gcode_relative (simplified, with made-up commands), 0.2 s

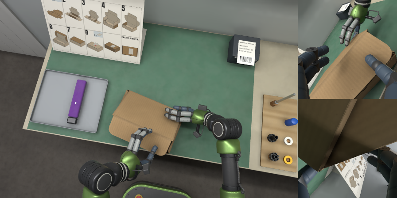R 599 61 855, 13 92 -36, -48 38 80, 72, tips 0 -45 145, 12 43 146, -12 44 146. L 454 128 958, 79 -43 -43, -60 -45 -66, 66, tips 0 42 146, 12 -41 146, -12 -41 147. Base. Camera 391 128 1760, 25 4 -97, 19 -98 1

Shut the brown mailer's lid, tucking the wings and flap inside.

T1 G91 G1 X0.0 Y0.0 Z0.0 A0.0 B0.0 C0.0 S69.4
T2 G91 G1 X0.1 Y-1.2 Z-0.9 A-0.3 B0.7 C0.5 S66.3
